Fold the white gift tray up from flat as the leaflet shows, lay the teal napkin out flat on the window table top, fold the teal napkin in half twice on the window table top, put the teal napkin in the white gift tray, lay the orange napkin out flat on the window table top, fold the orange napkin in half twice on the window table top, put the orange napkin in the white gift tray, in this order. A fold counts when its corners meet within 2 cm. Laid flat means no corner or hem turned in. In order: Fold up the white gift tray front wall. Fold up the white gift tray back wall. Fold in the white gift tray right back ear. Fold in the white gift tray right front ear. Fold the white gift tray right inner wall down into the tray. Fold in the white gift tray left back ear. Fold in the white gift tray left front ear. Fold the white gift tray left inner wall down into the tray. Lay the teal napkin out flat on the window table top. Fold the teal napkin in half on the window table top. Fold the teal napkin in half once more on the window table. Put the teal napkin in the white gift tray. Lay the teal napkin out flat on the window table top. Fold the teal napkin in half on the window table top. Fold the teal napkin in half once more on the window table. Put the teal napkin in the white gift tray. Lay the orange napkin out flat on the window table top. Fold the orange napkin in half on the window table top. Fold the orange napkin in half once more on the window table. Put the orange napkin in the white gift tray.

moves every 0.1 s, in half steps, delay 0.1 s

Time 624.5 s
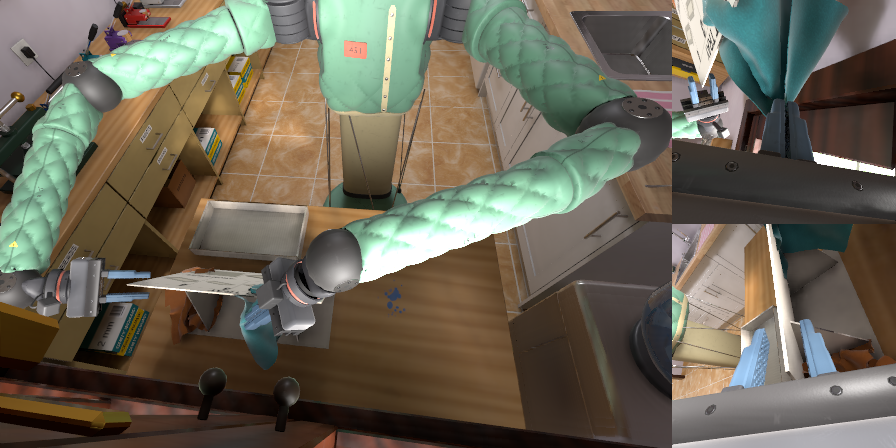C557 R389649314585550519490550414033e343604433 L452629289427564477530500405002e609587352

R565500500504482534500
R584506500504482532500e541478435
R593510499503482529497
R595512500501486520507
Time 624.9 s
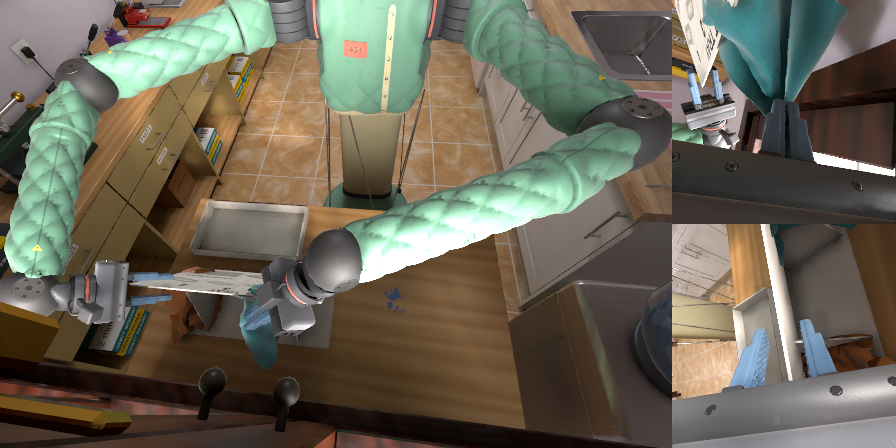C557 R403650314567567531489550414033e347598425 L452629289427564477530500405002e609587352

R585512502501494509500e534502453 Le483520495
R568510502
R551506501499500502500
R527502502
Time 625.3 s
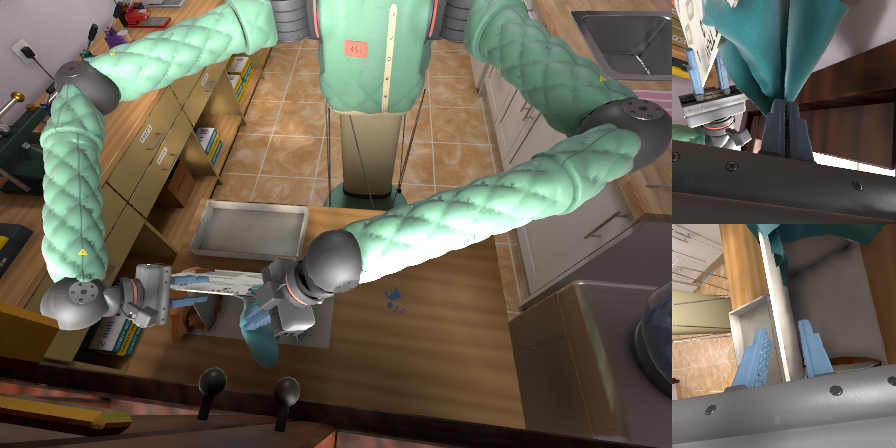C557 R419654313561572534490550414030e352596418 L452629289427564477530500405002e609587352

R512498503500500500503
hold
R502496501500500500467
hold
